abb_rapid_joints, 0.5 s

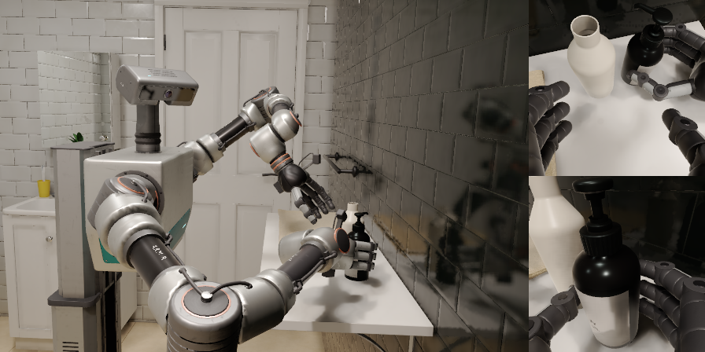R joints 62 55 -64 118 -127 24 -66, 588 -82 1080, 65 73 -23, 75 -66 0, 52, tips 0 -42 145, 23 26 146, 0 28 146, -23 27 146. L joints 129 22 -104 117 -97 64 -10, 493 4 1152, 61 -23 -76, -35 -94 0, 96, tips 0 57 145, 23 -55 147, 0 -57 147, -23 -55 147. Torso joints 693. Base. Camera 381 -1129 1419, -3 99 -15, 100 3 3
T_ROB_R: MoveAbsJ [62.3,54.8,-64.2,117.7,-126.9,24.4,-65.6], vmax, fine, tool0;
T_ROB_R: g_MoveTo 51.7;
T_ROB_R: Set_thumb [0.0,-41.7,144.7];
T_ROB_R: Set_index [23.0,26.3,146.3];
T_ROB_R: Set_middle [0.0,27.7,146.3];
T_ROB_R: Set_ring [-23.0,27.1,146.3];
T_ROB_L: MoveAbsJ [129.0,22.3,-104.3,116.8,-97.5,64.1,-10.2], vmax, fine, tool0;
T_ROB_L: g_MoveTo 95.7;
T_ROB_L: Set_thumb [0.0,56.9,144.9];
T_ROB_L: Set_index [23.0,-55.4,146.7];
T_ROB_L: Set_middle [0.0,-56.5,146.6];
T_ROB_L: Set_ring [-23.0,-55.4,146.5];
Set_torso [693.3];
Set_base [0.0,0.0,0.0];

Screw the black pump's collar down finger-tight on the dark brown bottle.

T_ROB_R: MoveAbsJ [64.1,55.4,-67.1,116.8,-125.2,22.1,-66.8], vmax, fine, tool0;
T_ROB_R: g_MoveTo 60.2;
T_ROB_R: Set_thumb [0.0,-47.4,144.7];
T_ROB_R: Set_index [23.0,32.8,146.7];
T_ROB_R: Set_middle [0.0,33.9,146.4];
T_ROB_R: Set_ring [-23.0,33.2,146.3];
T_ROB_L: MoveAbsJ [118.2,47.9,-111.6,132.6,-137.8,35.2,-15.9], vmax, fine, tool0;
T_ROB_L: g_MoveTo 96.1;
T_ROB_L: Set_thumb [0.0,57.5,144.6];
T_ROB_L: Set_index [23.0,-55.6,146.5];
T_ROB_L: Set_middle [0.0,-56.9,146.7];
T_ROB_L: Set_ring [-23.0,-55.7,146.5];
Set_torso [692.2];
Set_base [0.0,0.1,0.0];
